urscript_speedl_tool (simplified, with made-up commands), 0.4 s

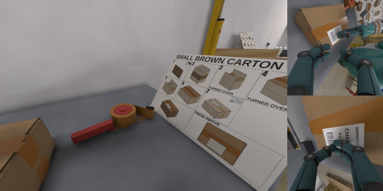R -362 151 40, -54 83 -17, 80 56 21, 0, tips 0 -6 144, 12 3 146, -12 3 146. L -504 57 -4, 70 68 23, 71 -70 -9, 22, tips 0 20 145, 12 -19 147, -12 -19 147. Base. Head 0 26. Camera 1074, 0 44 90, 100 0 0

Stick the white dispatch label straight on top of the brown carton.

right: speedl(in_tool([0.000, 0.017, 0.029, 0.00, 0.04, 0.05]), a=5)
right: rq_move(255)
right: set_thumb([0.000, 0.000, 0.000])
right: set_index([0.000, -0.003, 0.000])
right: set_middle([0.000, 0.000, 0.000])
left: speedl(in_tool([0.000, 0.000, 0.000, 0.00, 0.00, 0.00]), a=5)
left: rq_move(211)
left: set_thumb([0.000, 0.000, 0.000])
left: set_index([0.000, 0.000, 0.000])
left: set_middle([0.000, 0.000, 0.000])
set_base([0.000, 0.000, 0.000])
set_head([0.00, 0.00])
